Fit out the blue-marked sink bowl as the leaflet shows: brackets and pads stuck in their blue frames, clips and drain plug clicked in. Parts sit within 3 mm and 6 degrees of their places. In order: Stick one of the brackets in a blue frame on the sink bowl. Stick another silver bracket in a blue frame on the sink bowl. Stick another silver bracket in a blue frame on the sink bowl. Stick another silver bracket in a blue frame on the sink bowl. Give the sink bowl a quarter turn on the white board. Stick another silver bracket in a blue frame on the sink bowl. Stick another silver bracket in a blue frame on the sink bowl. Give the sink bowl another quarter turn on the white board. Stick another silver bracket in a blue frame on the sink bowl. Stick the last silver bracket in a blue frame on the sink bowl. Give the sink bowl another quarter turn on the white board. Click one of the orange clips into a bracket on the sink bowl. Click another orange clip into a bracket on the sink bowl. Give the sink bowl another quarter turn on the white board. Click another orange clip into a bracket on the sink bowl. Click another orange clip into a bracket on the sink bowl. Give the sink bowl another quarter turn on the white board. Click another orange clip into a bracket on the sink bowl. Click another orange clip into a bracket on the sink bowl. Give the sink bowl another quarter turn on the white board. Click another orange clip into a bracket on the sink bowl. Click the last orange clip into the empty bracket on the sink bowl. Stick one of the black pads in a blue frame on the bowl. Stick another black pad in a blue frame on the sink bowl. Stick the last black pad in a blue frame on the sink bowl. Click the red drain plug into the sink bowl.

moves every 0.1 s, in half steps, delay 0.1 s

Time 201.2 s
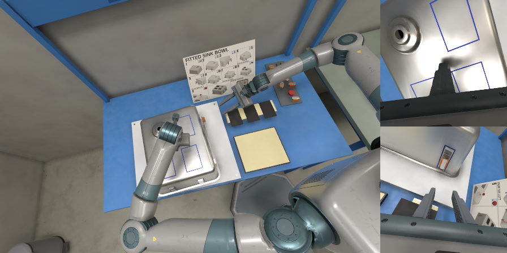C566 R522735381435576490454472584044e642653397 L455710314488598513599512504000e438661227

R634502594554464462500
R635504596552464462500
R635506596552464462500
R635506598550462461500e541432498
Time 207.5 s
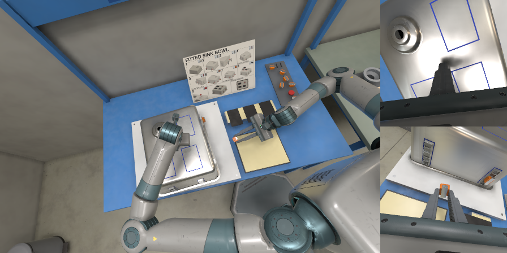C566 R527733323425565484468487594023e645701379 L455710315488598513599512504000e438661227

R437494392474508512500
R451496418483506506500
R466496441
R481498465495502502500
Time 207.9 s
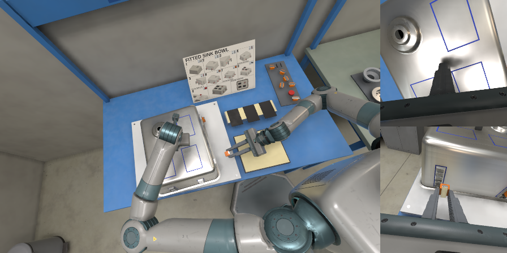C566 R517732306421557479474499596023e636713368 L455710315488598513599512504000e438661227

hold
R497500497
hold
hold
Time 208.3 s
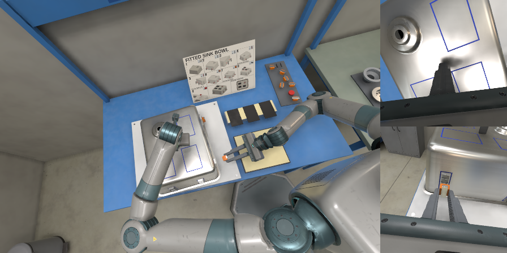C566 R515732302420556479474500597023e634714366 L455710315488598513599512504000e438661227

R488516498
R477532494498500499500
R465546490
R462550488
R465540490499498502500
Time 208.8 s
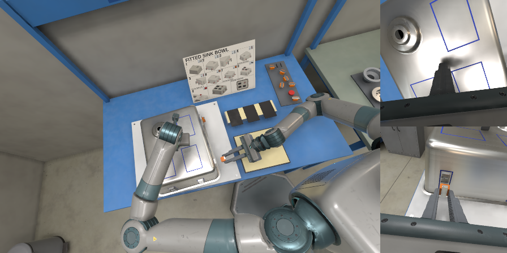C566 R510738301420556478474501597023e632717363 L455710315488598513599512504000e438661227

R475528493
R482514496
R490506498
R492502499
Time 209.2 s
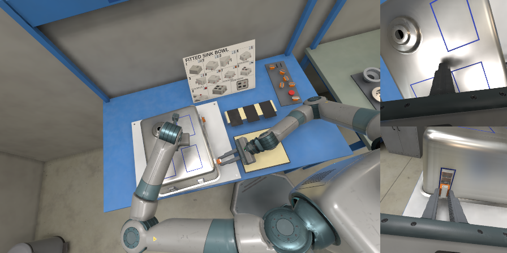C566 R507741300420556478473500596023e630718361 L455710315488598513599512504000e438661227

R490502498
R488502498
R486502497
hold
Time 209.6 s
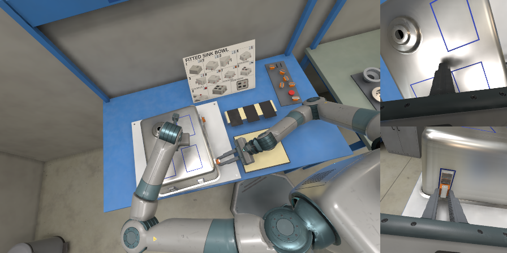C566 R506742300420556478474500596023e629718361 L455710315488598513599512504000e438661227

R492500497
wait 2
R490502498
R488504498
R484504496
R482506496
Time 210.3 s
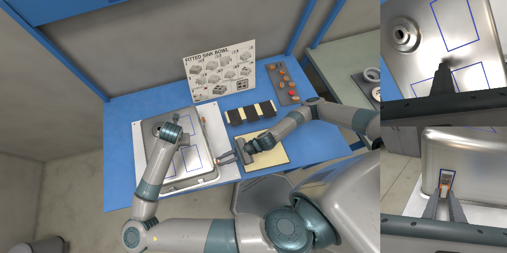C566 R505742300420556478473500596023e629718361 L455710315487598513599512504000e438661227

R479506494499500502500
R477506494
R477508494
hold
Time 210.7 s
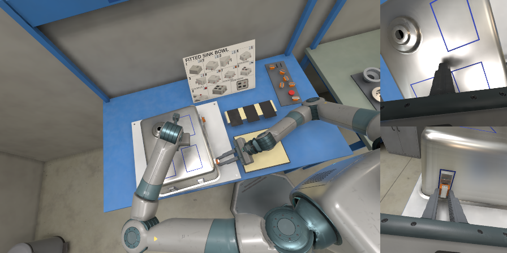C566 R505742300420555478473500596023e628719361 L455710315487598513599513504000e438661227

R481506495e487498500
R486504497500500500500e490498503
R491504497
R492502497
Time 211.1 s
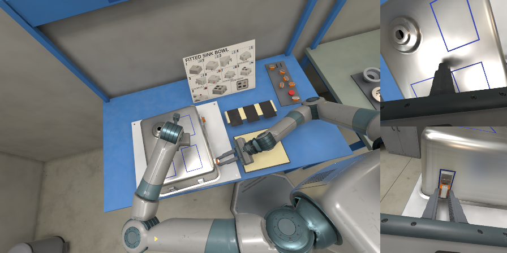C566 R505742300420555478473500596023e628718361 L455710315487598513599513504000e438661227

R494502498
hold
hold
hold
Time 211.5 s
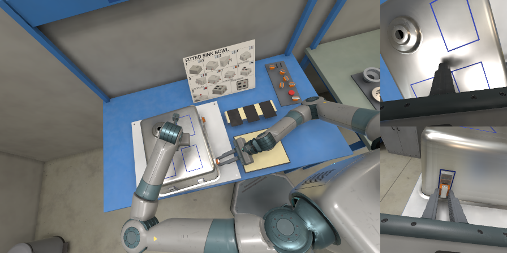C566 R505742300420556478473500596023e628718362 L455710315488598513599512504000e438661227

R492502497500500500521
hold
hold
hold
hold
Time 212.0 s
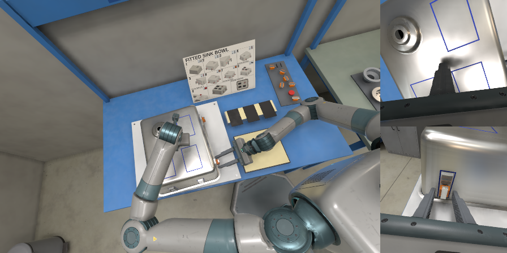C566 R504742299420556478473500596044e627718361 L455710315488598513599512504000e438661227

hold
hold
hold
R501500503
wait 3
R513492505 L501506492
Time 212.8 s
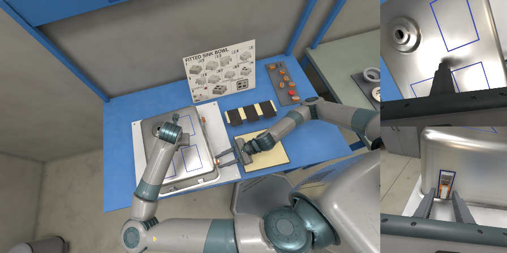C566 R504742300420556478473500596044e628718361 L455710315488598513599512504000e438661227

R526480510498500499500 L497478478501500498500
R542458519499500497500 L492466452502500494500
R548432526497500497500 L487458425503500491500
R541406540495500492500 L487464395504498484500
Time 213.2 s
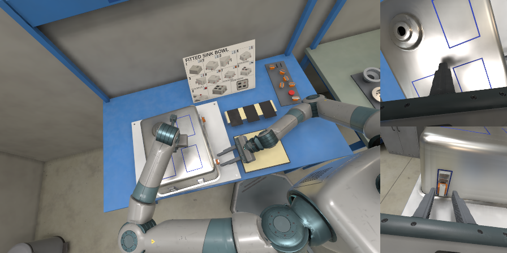C566 R509737303421556477474502596044e631716365 L453707309491599513600509504000e438658220

R520386556491500488500 L484474375505496481500
R490380575489502483500 L477484364504492476500
R462384586486502480460e442364583 L475490359507490475500
R438396594485504477460e434364572 L476494355507488475500
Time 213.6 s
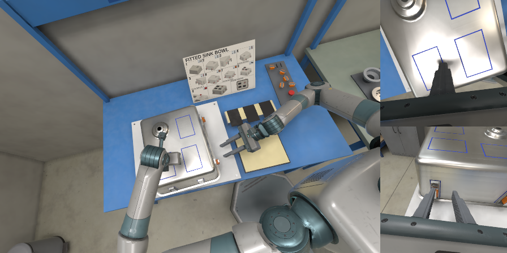C566 R509719313425561475475509596039e627699378 L450704288502599516600497507000e443645193

R423406600483506477461e431374554 L480496356507486475500
R416420603480508478500e434390536 L484500369507488481500e579400378
R411432610480512480500 L488504387505490485500
R405448614480512480500 L490506416503492491500
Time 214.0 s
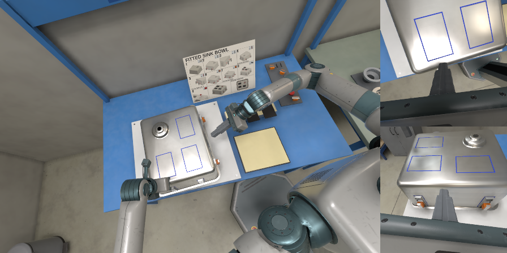C566 R496705330432568471481522596000e616680385 L446704266513597520598484513000e456627170

R401460619479514482500 L495508438
R401472621479516482500 L496506464
R401480621478518484500 L501504481
R403488620480518486500
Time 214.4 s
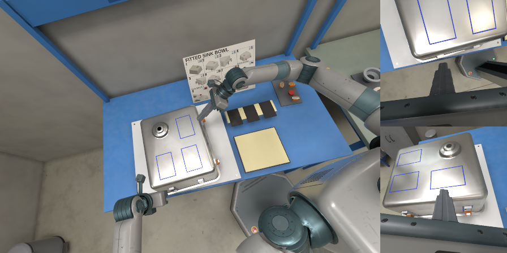C566 R479700350438571467491535593000e603671384 L445705259515597521597482516000e461622165

R404496618479518488500
R414506609482516491500
R421516599486516493500
R434522587489514494500
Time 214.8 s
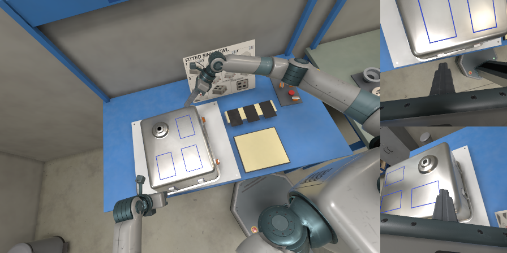C566 R462700370439571464503547588000e588665376 L445706258515597521597482516000e461622164

R450528573492512497500
R467530556494508498500
R481528540
R491524524
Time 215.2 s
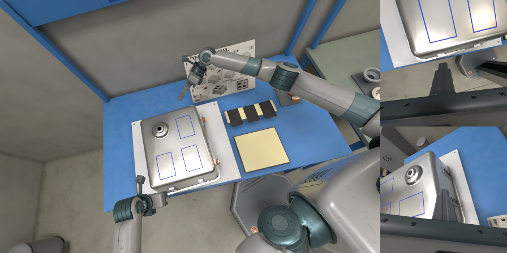C566 R456705380439570463506551586000e575660368 L445706258515597521597482516000e461622164

R497514514
R502506505503502499500
hold
hold
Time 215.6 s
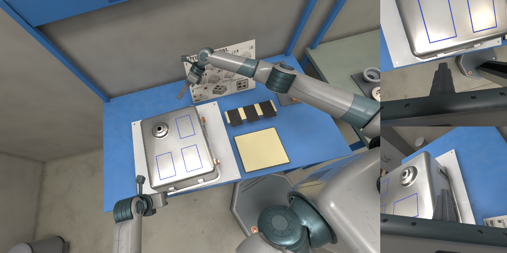C566 R455706381439571464507550586000e573659366 L445706258515597521597482516000e461622164

hold
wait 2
R506496496 L504498499
R509496493 L506498502
hold
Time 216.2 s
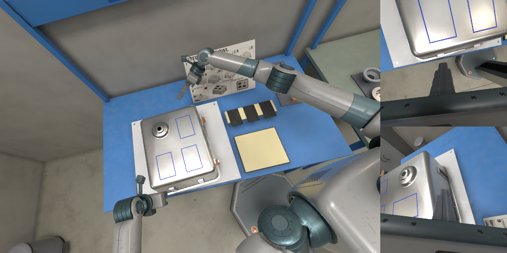C566 R455706381439571464508550586000e573659366 L445706258515597521597482516000e461622164

hold
hold
hold
R506520496 L502522501
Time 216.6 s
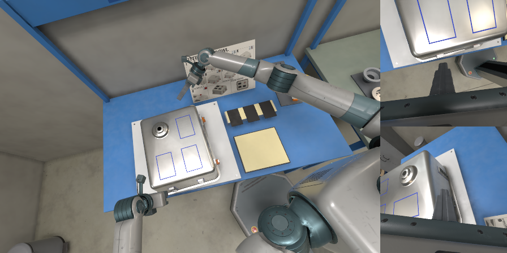C566 R456706380439571464508550586000e574660367 L446706259515597521597482516000e461622165

R509546493 L502548505
R511568487 L502570513
R513574481 L501576522
R515560478e518542502 L498564523
